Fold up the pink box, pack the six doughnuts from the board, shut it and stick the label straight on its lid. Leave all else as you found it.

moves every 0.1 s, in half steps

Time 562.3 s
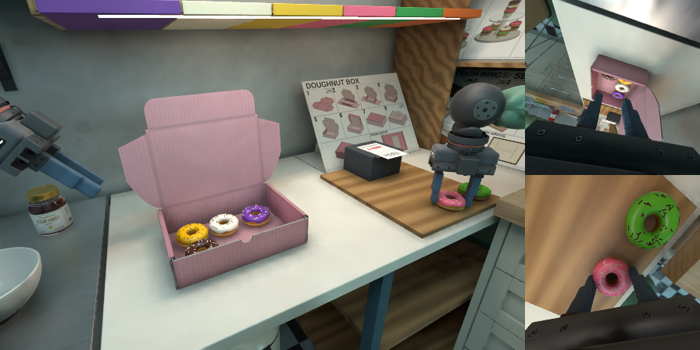C524 R602578394498600502595502468055e722525348 L436536345563576519459511590033e373506214

hold
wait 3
R499496497500500500504
R496496496
hold
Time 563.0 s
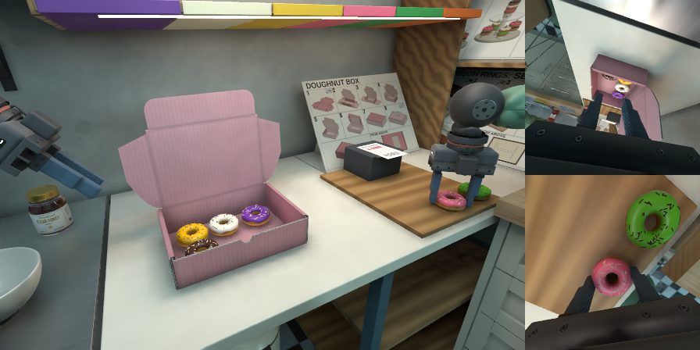C524 R602578394498600501595502468059e722525348 L436536345563576519459511591033e373506214

R497496496500500500497
hold
hold
R502496496503500499497
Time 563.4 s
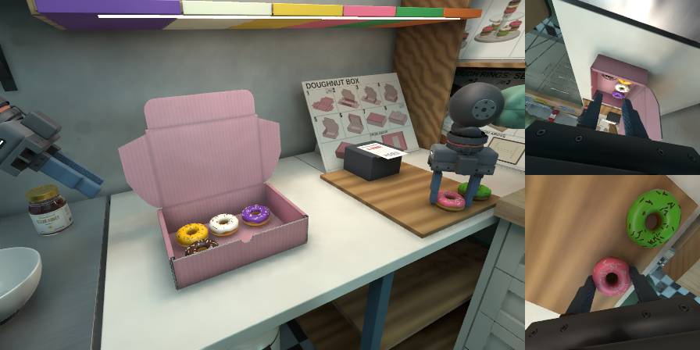C524 R602578394498600501595502468054e722525349 L436536345563576519459511591033e373506214

hold
R499496497500500500500
hold
hold
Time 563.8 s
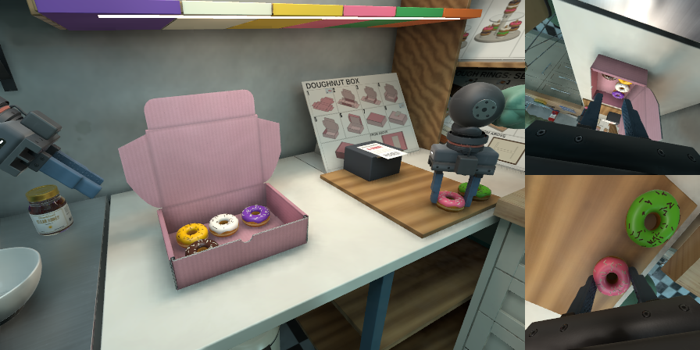C524 R602578394499600502595502468054e722525349 L436536345563576519459511590033e373506214

hold
R499478497500500500505
R496458498
R479440494
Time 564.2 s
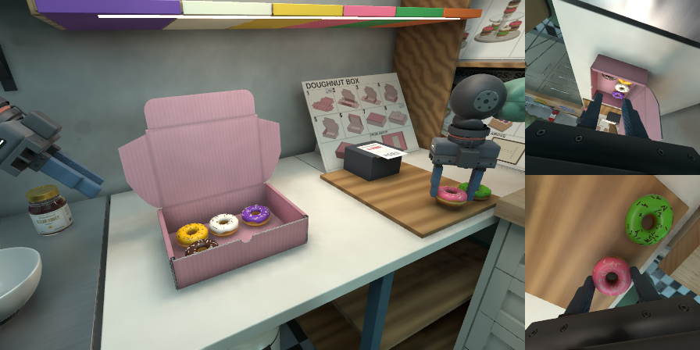C524 R601573394499600502595502468059e721525349 L436536345563576519459511591033e373506214

R455430487500500500497
R435432483
R424442482e438462574 Le501502507
R418458477500500500497
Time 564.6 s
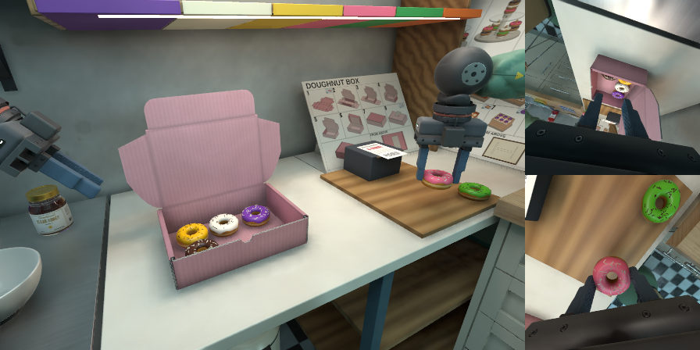C524 R590562391499600502595502468056e713520359 L436536345563576519459511590033e373506214

R413466473
R410482471
R409494473
R410496475e409462571
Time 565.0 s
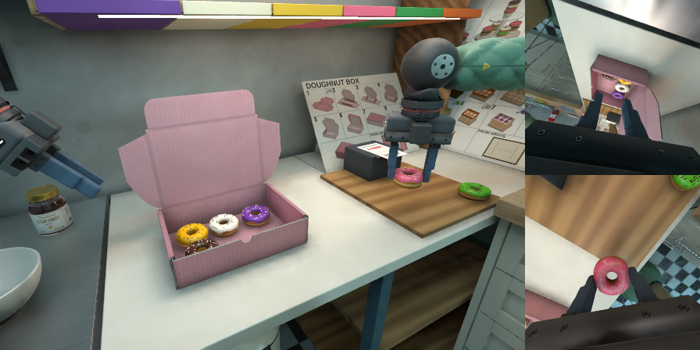C524 R568558385499600502595502468054e698512374 L436536345563576519459511591033e373506214

R409496477
R409494477500500500505
R410496475
R410496475e397472554
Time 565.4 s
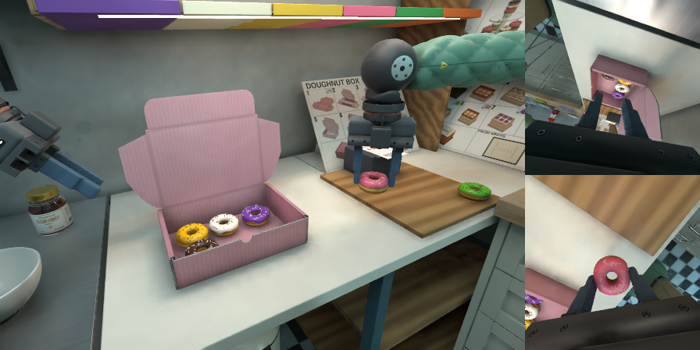C524 R549558381499600502595501468059e678505387 L436536345563576519459511591033e373506213

R410500475
R410498475501500503497
R410498475e395480541
R411496476
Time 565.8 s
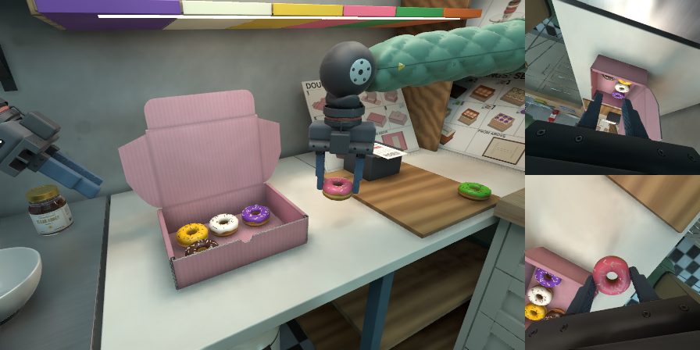C524 R530558376499600502595502468056e658500396 L436536345563576519459511591033e373506213

R412498474500500500497
R412498474e393488527
R411498476
R410496475
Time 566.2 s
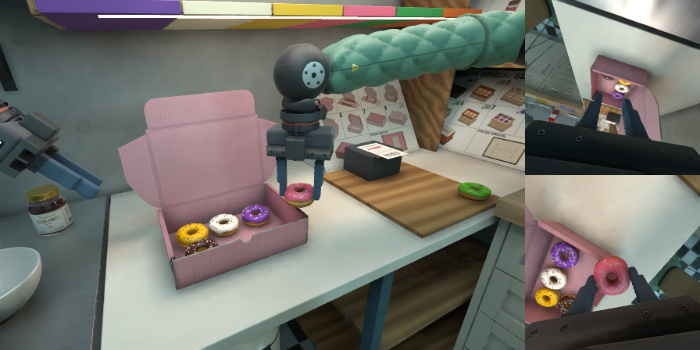C524 R511558371499600502595501468054e636496402 L436536345563576519459511591033e373506213

R411496476e392494516
R413496477
R414498475501500503505
R416504476e398502503
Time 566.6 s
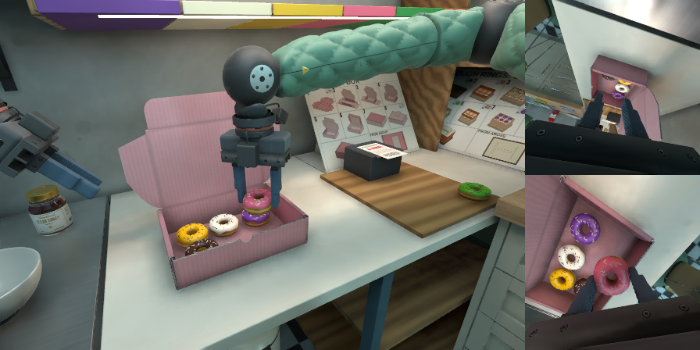C524 R494558367499600502595501468054e614494404 L436536345563576519459511591033e373506213

R426514483
R451544491500500500497
R480574499
R498580504499500502497e483548507
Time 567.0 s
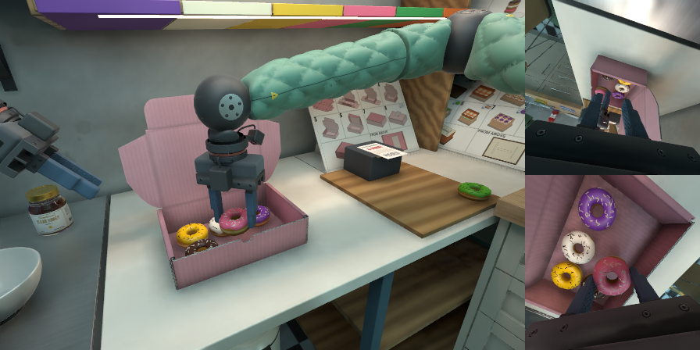C524 R482570365500600502595501467053e602498404 L436536345563576519459511591033e373505213

R504574504
R504556502
R502540501
R502518501
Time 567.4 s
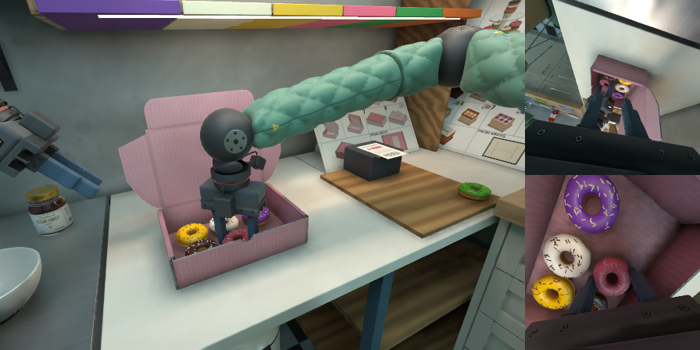C524 R482580366499600501595501468054e600504405 L436536345563576519459511591033e373506213

hold
R503498499502500501505
R503498499
hold
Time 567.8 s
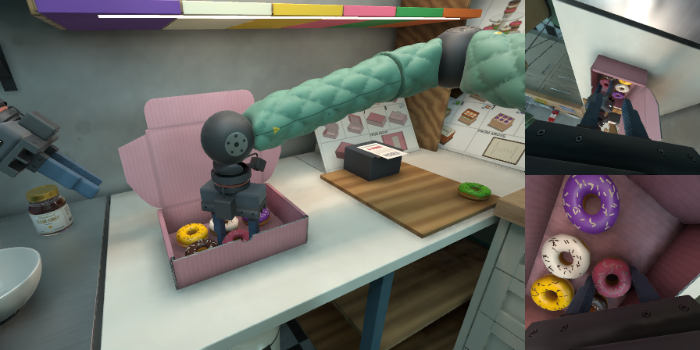C524 R482581366499600502595502468059e600505405 L436536345563576519459511591033e373506213

hold
R503498499500500500497
hold
hold
R503498499500500500497
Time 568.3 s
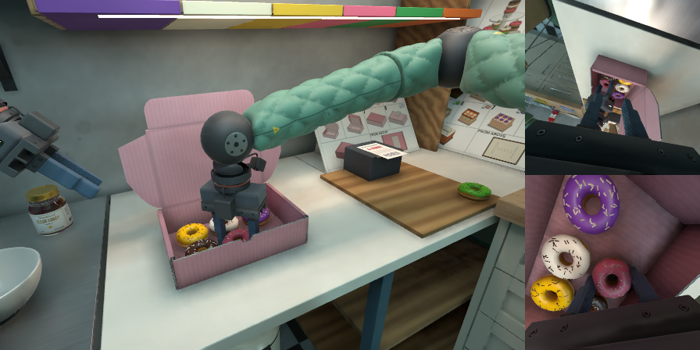C524 R482581366499600502595502468056e600505405 L436536345563576519459511591033e373506213

hold
R505498503
hold
hold
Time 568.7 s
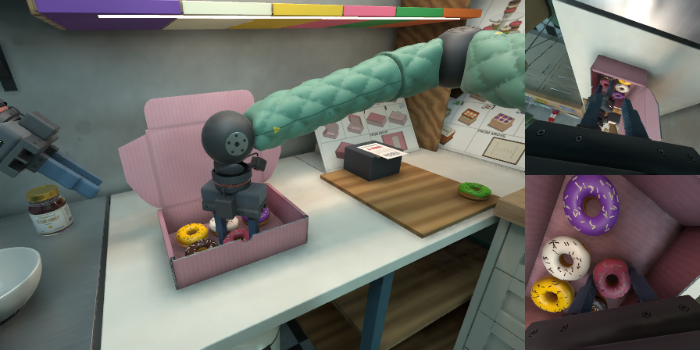C524 R483581366499600502595502468053e601505406 L436536345563576519459511591033e373506213

hold
R503498499500500500520
hold
hold
R503498499
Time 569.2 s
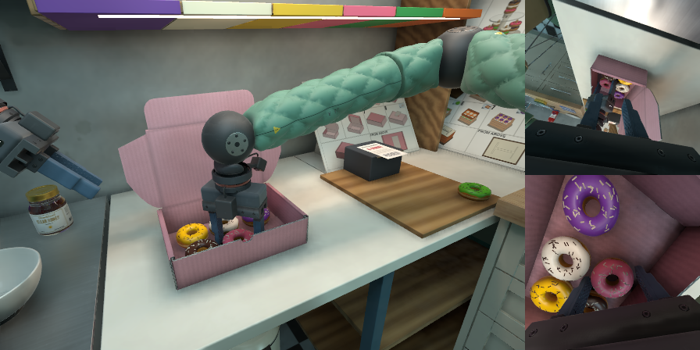C524 R483581366499600502595501468073e601505406 L436536345563576519459511591033e373506213

R503488499
R504470497
R504444497
R502418496e501464494
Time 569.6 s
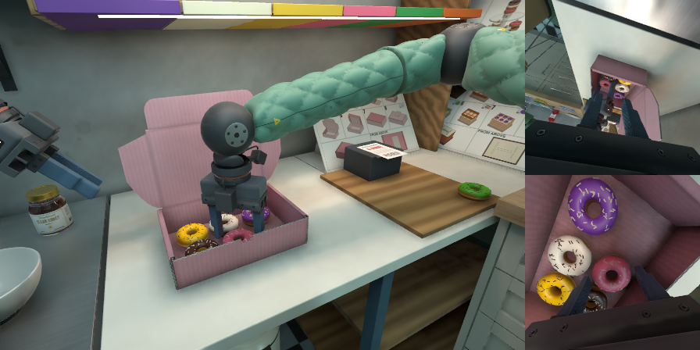C524 R483576366499600502595502468073e602502405 L436536345563576519459511591033e373506213

R514414498
R542430505
R554456509
R537480507
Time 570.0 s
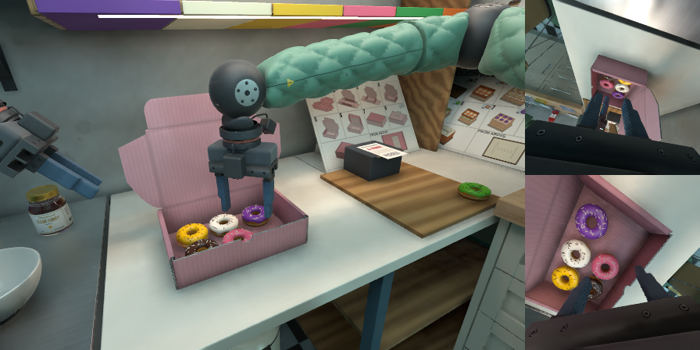C524 R489562367499600502595502468073e610496404 L436536345563576519459511591033e373506213

hold
hold
hold
hold
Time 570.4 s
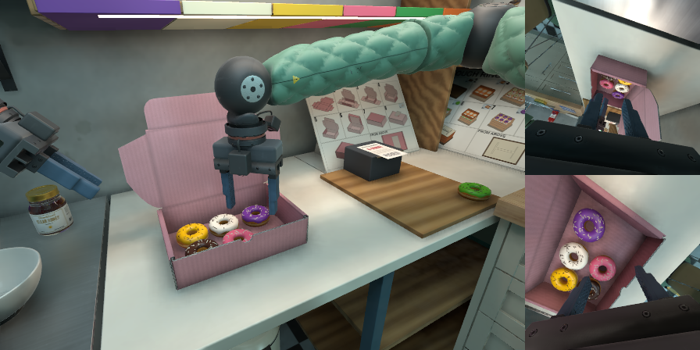C524 R490562367499600502595501468073e611496404 L436537345563576519459511590033e373506213

hold
R504496500
R504496500
hold
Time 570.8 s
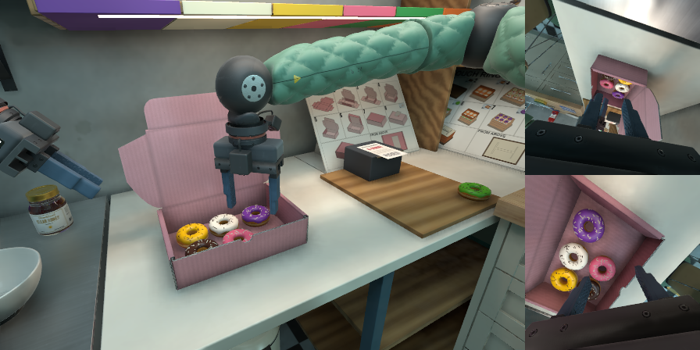C524 R491561367499600502595502467073e611496404 L436536345563576519459511591033e373506213

hold
R539498511500500500505e533504501
R577500520500500500504
R601498526499500502500
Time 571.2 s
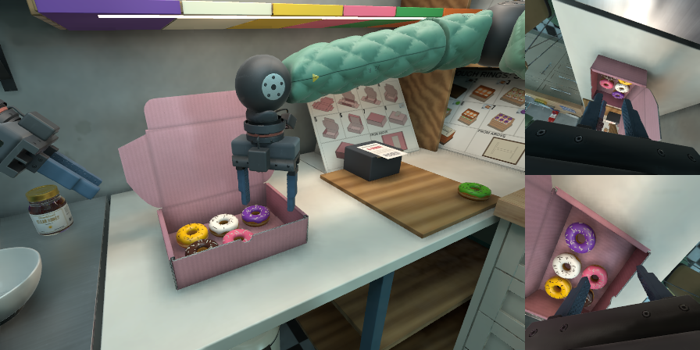C524 R500562370499600502595502468078e620496404 L436536345563576519459511591033e373506213

R601498526e600518492
R603496526
R598496524501500498503
R599498525e600518478
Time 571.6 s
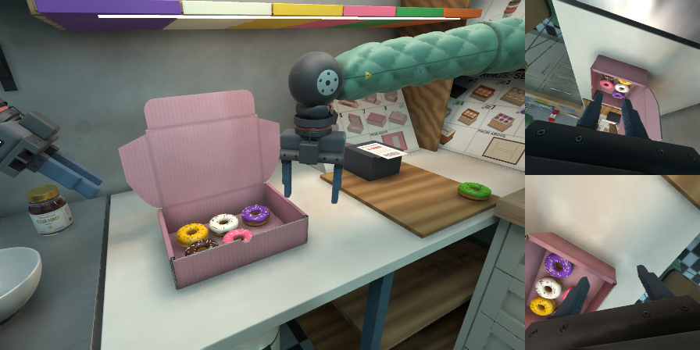C524 R521561376499600502595502468080e643499401 L436536345563576519459511590033e373506213

R597496526
R598496527
R598498527500500500503e598524464
R596498527
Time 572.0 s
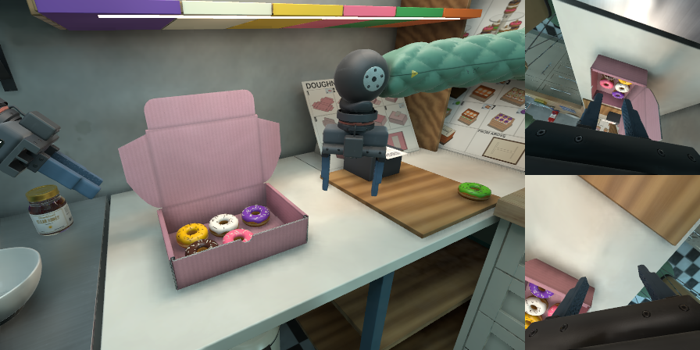C524 R539561381498600502595502468083e666503393 L436536345563576519459511591033e373506213

R594498527
R594500527
R595500525498500499504e583524450
R598500524
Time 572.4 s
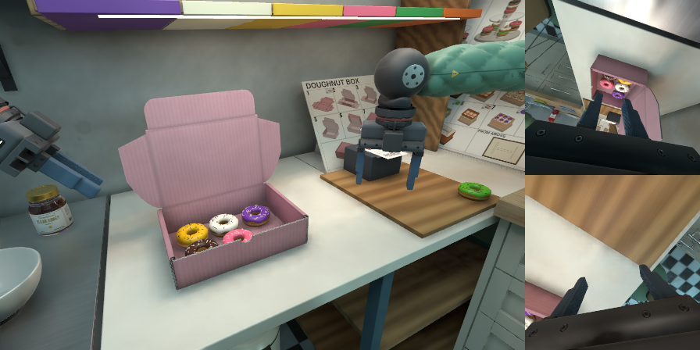C524 R562562387498600501595502468087e687509382 L436536345563576519459511591033e373506213

R599498525
R597498526
R595496525501500498503
R595496525
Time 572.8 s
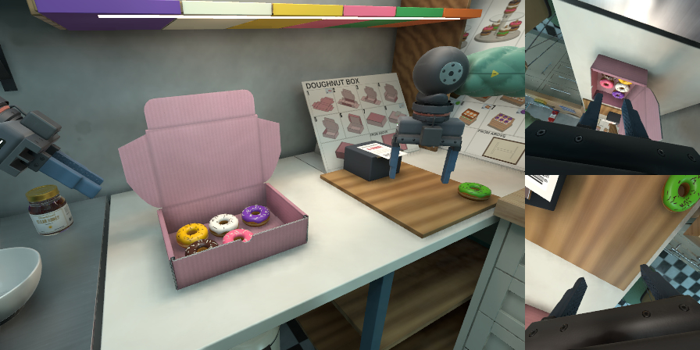C524 R582562393498600501595502468090e705516368 L436536345563576519459511590033e373506213

R592496526
R591496523
R592496521501500498503
R590500520
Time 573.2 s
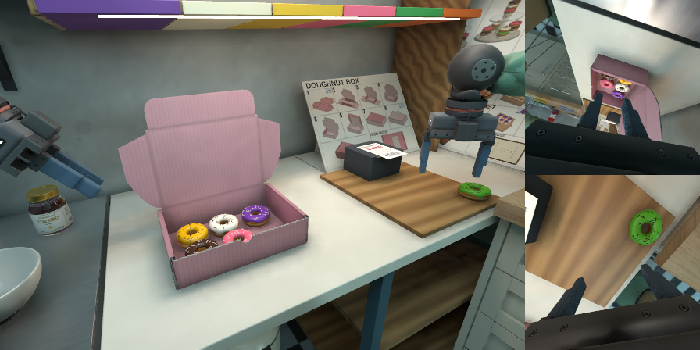C524 R602561398499600501595502468093e719523352 L436536345563576519459511590033e373506213

R590504520500500500497
R592518521e538530436
R586534520
R564550516501500498497
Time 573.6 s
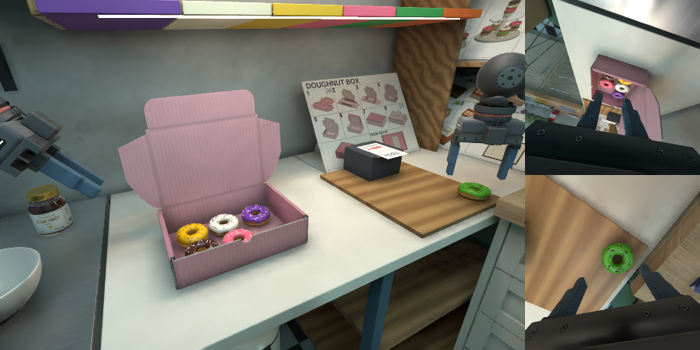C524 R620567403498600501595502468088e728529337 L436536345563576519459511590033e373506214

R538558510e511512479
R516554504
R503538499
R499522497
